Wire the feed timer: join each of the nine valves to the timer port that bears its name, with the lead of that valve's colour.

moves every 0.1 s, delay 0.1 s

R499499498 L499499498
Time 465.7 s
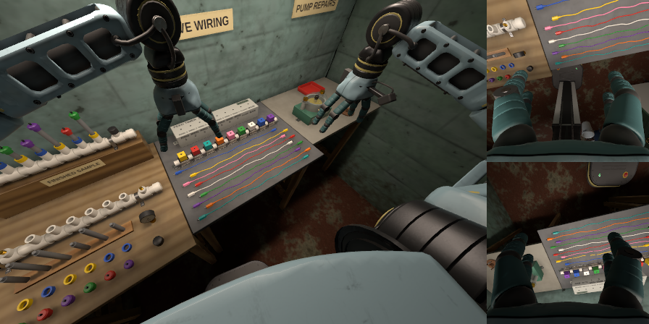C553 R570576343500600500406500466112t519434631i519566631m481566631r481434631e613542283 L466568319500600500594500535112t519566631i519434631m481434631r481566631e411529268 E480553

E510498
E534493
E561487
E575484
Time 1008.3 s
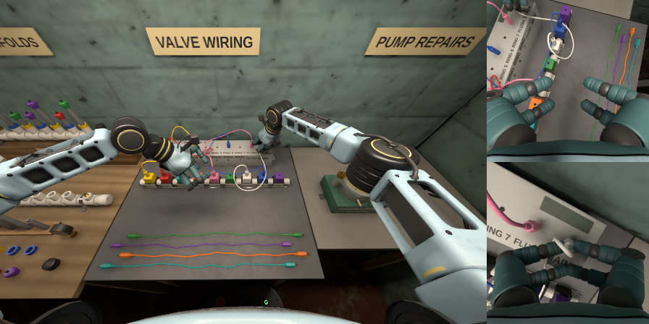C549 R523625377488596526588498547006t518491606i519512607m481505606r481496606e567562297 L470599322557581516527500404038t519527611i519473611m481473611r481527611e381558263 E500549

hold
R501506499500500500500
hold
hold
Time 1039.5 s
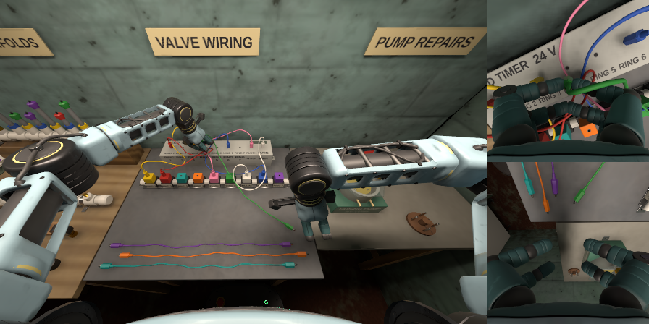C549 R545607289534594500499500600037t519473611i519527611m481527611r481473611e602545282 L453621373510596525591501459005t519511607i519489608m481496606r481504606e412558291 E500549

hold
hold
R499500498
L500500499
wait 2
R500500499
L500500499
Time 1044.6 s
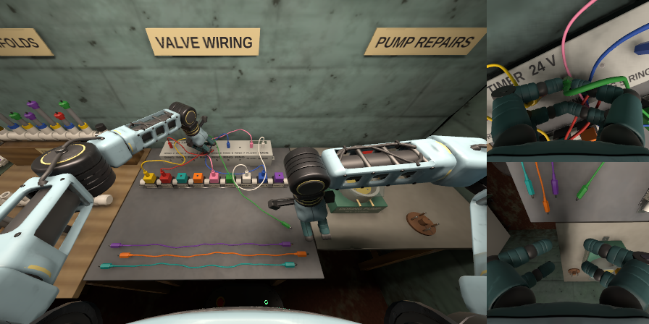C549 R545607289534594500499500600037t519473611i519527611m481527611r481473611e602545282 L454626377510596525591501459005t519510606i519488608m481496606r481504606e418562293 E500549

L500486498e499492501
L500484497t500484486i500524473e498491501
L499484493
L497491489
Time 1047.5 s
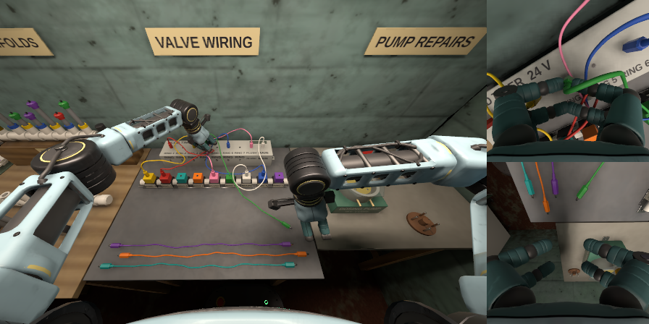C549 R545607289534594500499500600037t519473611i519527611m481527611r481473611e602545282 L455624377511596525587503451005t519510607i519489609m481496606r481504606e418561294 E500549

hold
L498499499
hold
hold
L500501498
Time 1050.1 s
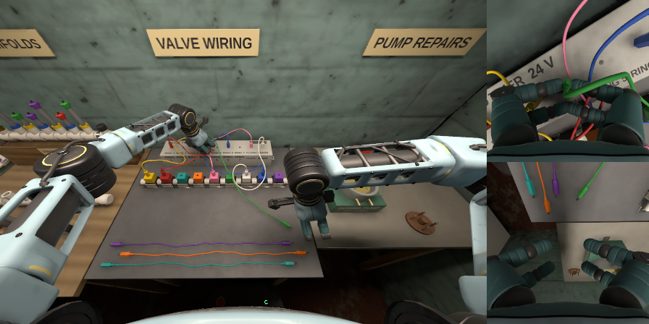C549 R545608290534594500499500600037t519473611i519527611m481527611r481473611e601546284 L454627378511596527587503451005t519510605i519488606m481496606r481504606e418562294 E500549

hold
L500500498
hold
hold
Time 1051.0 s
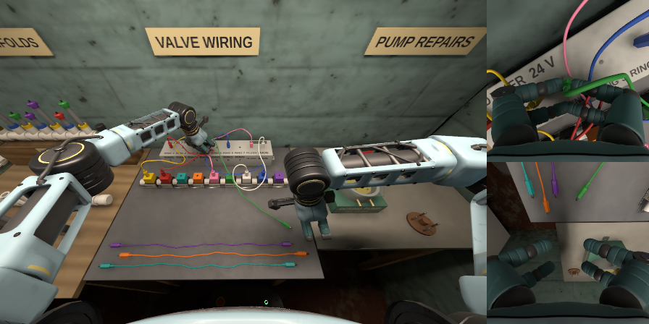C549 R545607289534594500499500600037t519473611i519527611m481527611r481473611e602545282 L454626377511596525587503451005t519510606i519488608m481496606r481504606e418561293 E500549

L500489500
L500488501
L499489504i500524472
L499491507
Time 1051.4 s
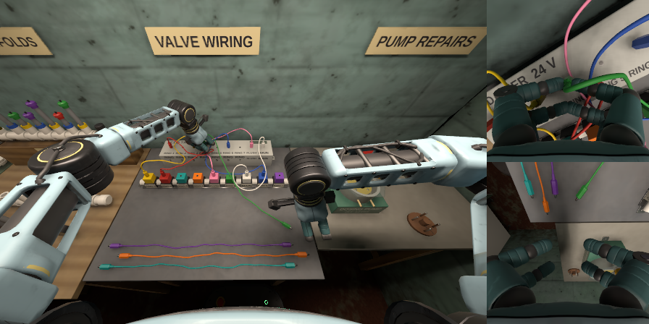C549 R545607289534594500499500600037t519473611i519527611m481527611r481473611e602545282 L454624377511596525587503451005t519510607i519489609m481496606r481504606e418560293 E500549

L498499505
L499505503
L499506501
L499506500
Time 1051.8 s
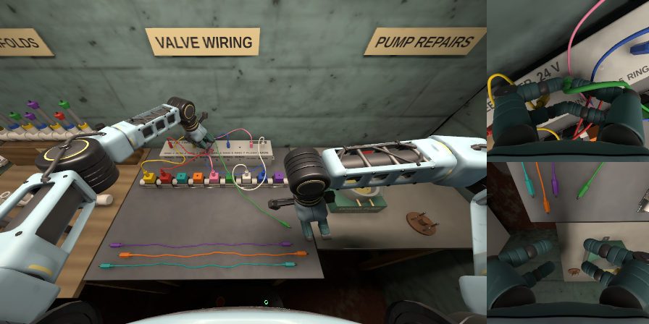C549 R545607289534594500499500600037t519473611i519527611m481527611r481473611e602545283 L453624380510596525587503451005t519510607i519489609m481496606r481504606e420560295 E500549

hold
L500504499
hold
hold
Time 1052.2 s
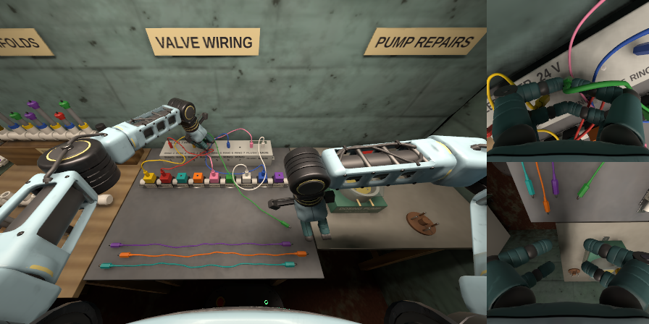C549 R545607289534594500499500600037t519473611i519527611m481527611r481473611e602545283 L453624380510596525587503451005t519510607i519489609m481496606r481504606e421561295 E500549

hold
L500501499
L501499499
L505499499
L509499499
L513499499
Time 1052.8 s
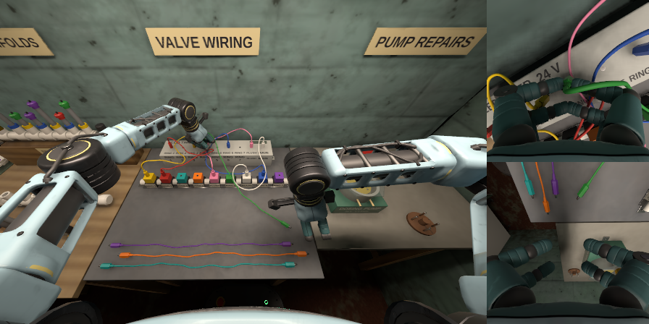C549 R545607289534594500499500600037t519473611i519527611m481527611r481473611e602545283 L454624380510596525587503451005t519510607i519489609m481496606r481504606e421560295 E500549

L515499499
L516500500
L516500500
L515501499
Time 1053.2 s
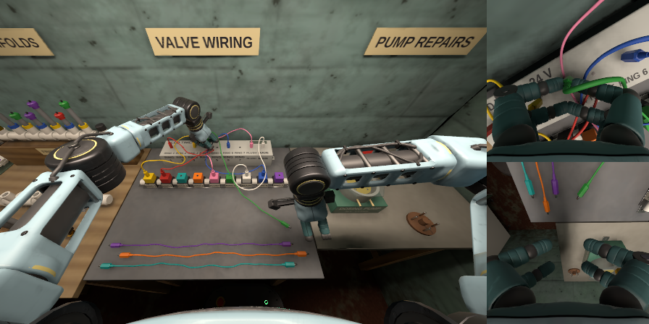C549 R545607289534594500499500600037t519473611i519527611m481527611r481473611e602545283 L459624380510596525587503451005t519510607i519489609m481496606r481504606e425561296 E500549

L514500499
hold
hold
hold
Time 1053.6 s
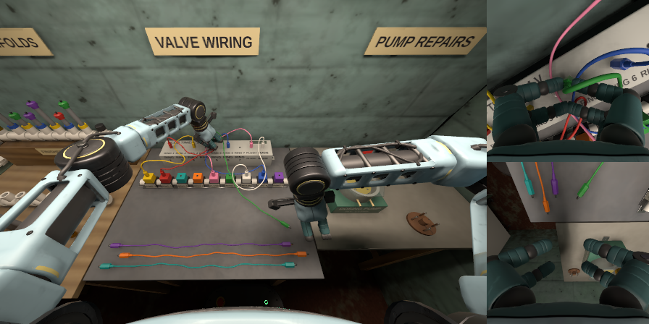C549 R545607289534594500499500600037t519473611i519527611m481527611r481473611e601545282 L462624380510596525587503451005t519510607i519489609m481496606r481504606e427561296 E500549

L500499498
hold
hold
R496498502501501502500t500503498i500497498m500497498r500503498 L500498498
R492497506503503505500 L499496498
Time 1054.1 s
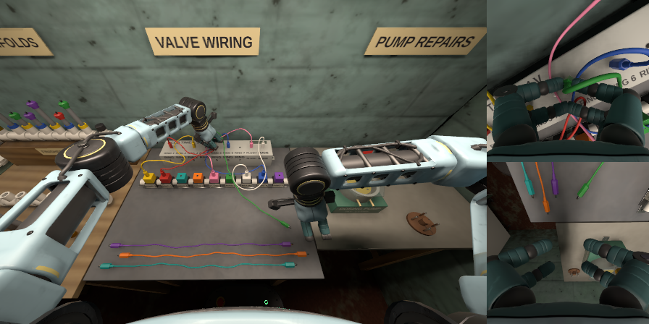C549 R545607289534594500499500600037t519474611i519527611m481527611r481473611e602545282 L462624380511596525587503451005t519510607i519489609m481496606r481504606e427561296 E500549

R485494512505505509500t500504498m500497498r500503498 L497494498
R479492517508507512500t500504500i500497499m500496499r500504499 L495494497
R474490521510509516500t500501500i500500499m500499500r500501500 L491494496
R470488524511510518500t500504498i500493497m500494497r500507497 L488495495
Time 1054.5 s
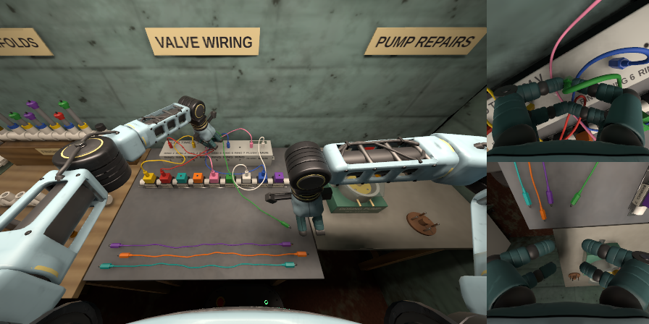C549 R540606293525597504505494600030t519478609i519524609m481523609r481477609e602545282 L461623380510596525587503451005t519510607i519489609m481496606r481504606e425560296 E500549

R469488526511511519500t500501500i500499500m500499500r500501500 L485497495
R468488526511511519500t500504498i500493497m500494497r500506497 L482498494
R468488527512511519500t500499501i500500501m500500501r500499501 L483499494e487497497
R468488526512511520500 L484499494
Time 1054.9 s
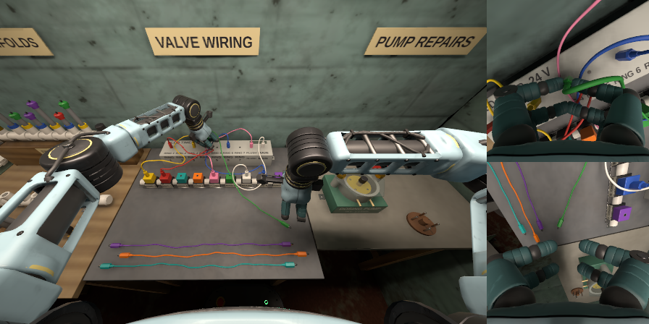C549 R530602302506599514520485597023t519481608i519520608m481519608r481481607e601545282 L457622378510596525587503451005t519510607i519489609m481496606r481504606e420560294 E500549

R468487527512511520500 L486499495
R468488526512511520500 L490500495
R468488526512511520500e496502503
R468488526512511520500
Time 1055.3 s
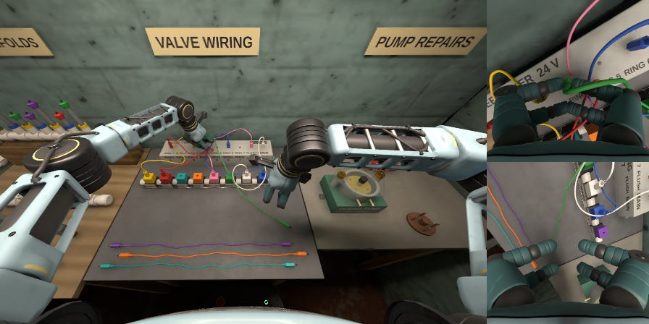C549 R519598311488596527535479591025t519479609i519521609m481520609r481479609e601547283 L453622377511596525587503451005t519510607i519489609m481496606r481504606e416559293 E500549

R468488526512510520500
R468489526513510520500
R467491526513511520500
R465494525512511520500
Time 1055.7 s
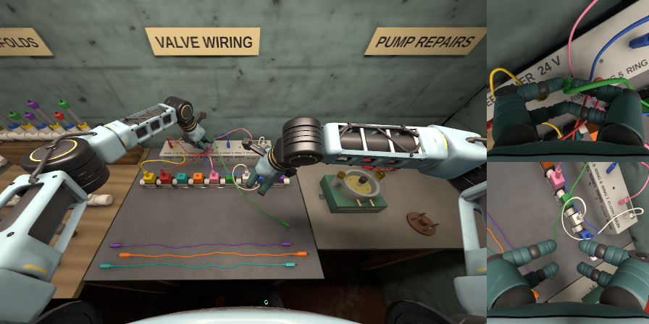C549 R508595320472587541551477583025t519479609i519521609m481520609r481479609e598548285 L452622377511596525587503451005t519510607i519489609m481496606r481504606e416559293 E500549

R464500525512511520500
R463505525512511520500
R462510524512511520500e477524512
R461512524513511520500
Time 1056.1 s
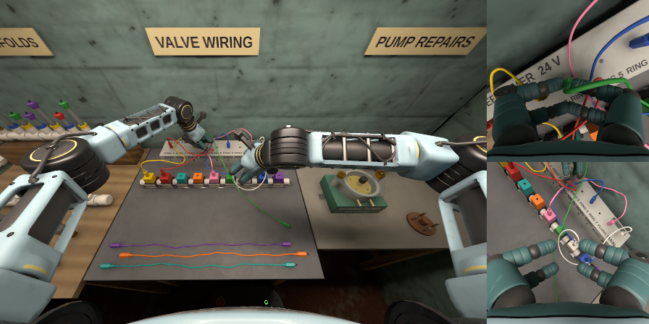C549 R497595329461574555565480573025t519479609i519521609m481520609r481479609e593555289 L452622377511596525587503451005t519510607i519489609m481496606r481504606e416559293 E500549

R461514523513511520500
R460514523513511520500e470545506
R460514524512510520500e466554501
R460514524512510520500e463563494
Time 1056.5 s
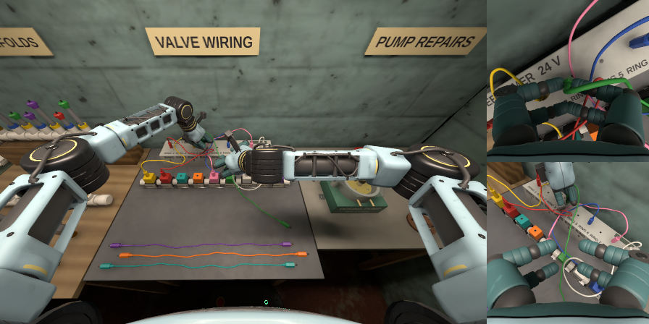C549 R484598338455557569577486562025t519479609i519521609m481520609r481479609e583567291 L452622377511596525587503451005t519510607i519489609m481496606r481504606e416559293 E500549

R463515522512510519500e461565487
R466514520511510517500e460562481
R473511516510509514500e465550481
R480509512507507511500e472537483
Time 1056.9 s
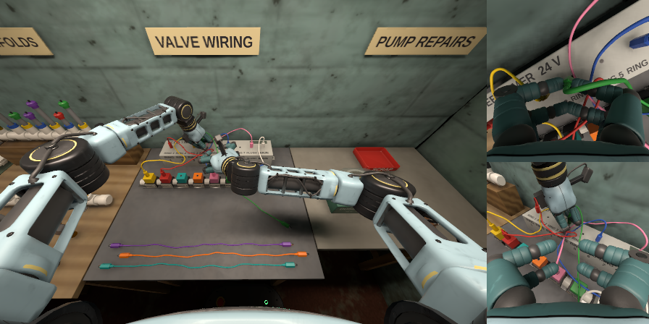C549 R472602346454539580585496552025t519479609i519521609m481520609r481479609e571586287 L452622377511596525587503451005t519510607i519489609m481496606r481504606e416559293 E500549

R488506506505504507500
hold
hold
hold
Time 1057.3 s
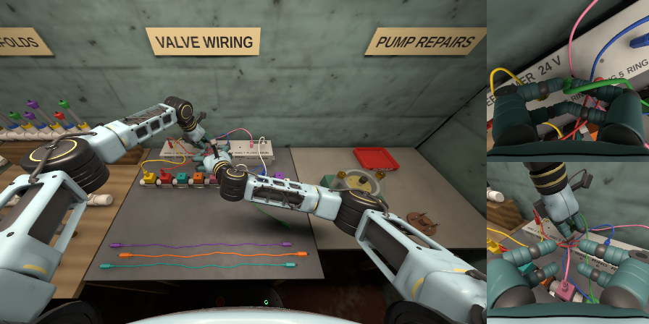C549 R468604349455531583588500548025t519479609i519521609m481520609r481479609e567591284 L452622377511596525587503451005t519510607i519489609m481496606r481504606e417559293 E500549

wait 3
R501499499
R502498499
hold
hold
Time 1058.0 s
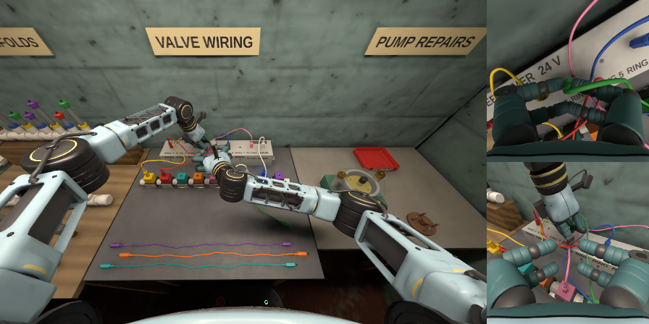C549 R468604349455531584588500548025t519479609i519521609m481520609r481479609e567591284 L452622377511596525587503451005t519510607i519489609m481496606r481504606e417559293 E500549

hold
hold
R499503503t500502499i500497499m500497499r500503499
R497507506t500508495i500487492m500487492r500513492e493506496
R494512511t500503499i500495498m500495498r500505498e487511493
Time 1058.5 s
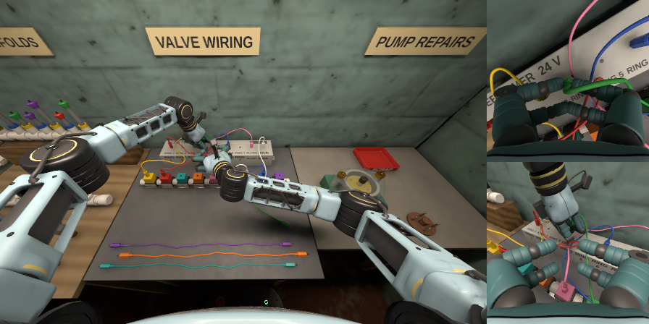C549 R468604349455531584588500548023t519480608i519519609m481519608r481480608e566592284 L452622377511596525587503451005t519510607i519489609m481496606r481504606e417559293 E500549

R492515514t500509494i500486491m500486491r500514491e483515490 L500499499
R492517515t500501501i500499502m500499502r500501502e481516489
R493516514t500507497i500492497m500492497r500508497e481515488
R495513511t500497503i500508506m500508506r500493506e484513490
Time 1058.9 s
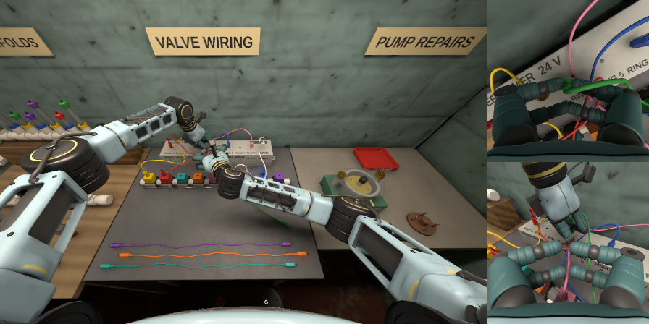C549 R465609354455531584588500548007t519486606i519509604m481509604r481491604e561596281 L452622377511596525587503451005t519510607i519489609m481496606r481504606e417559293 E500549

R497509507t500497503i500507505r500493505e488509492
R498505503m500509506r500491506
Rm500504502r500495502
Rr500498501
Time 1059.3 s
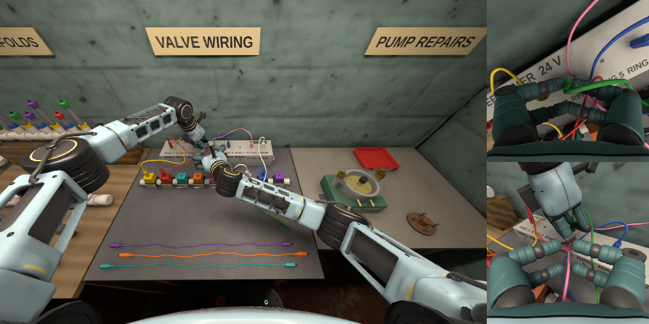C549 R464612357455531584588500548015t519484609i519515609m481515609r481485609e558599279 L452622377511596525587503451005t519510607i519489609m481496606r481504606e417559293 E500549

hold
hold
Rt500505500i500495500m500495500r500505500
hold
Rt500505500i500495500m500495500r500505500
